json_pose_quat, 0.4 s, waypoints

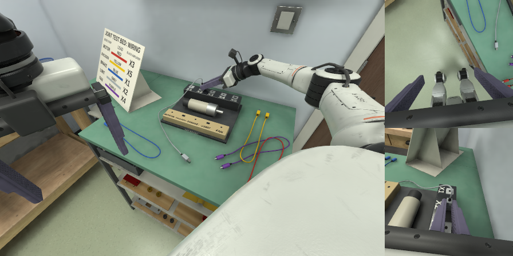R 643 -558 83, 76 34 -56, 41 -91 0, 13. L 373 -10 245, 0 0 -100, 0 -100 0, 128. Base. Head -40 44. Camera 133 -53 489, 55 -47 -69, -65 -76 0
{"right": {"position": [0.643, -0.558, 0.083], "rotation": [0.099, -0.862, -0.187, -0.460], "gripper": 0.013}, "left": {"position": [0.373, -0.010, 0.245], "rotation": [0.000, 1.000, 0.000, 0.000], "gripper": 0.128}, "base": [0.000, 0.000, 0.000], "head": [-0.702, 0.766]}

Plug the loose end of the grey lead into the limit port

{"right": {"position": [0.641, -0.559, 0.084], "rotation": [0.098, -0.862, -0.187, -0.460], "gripper": 0.028}}
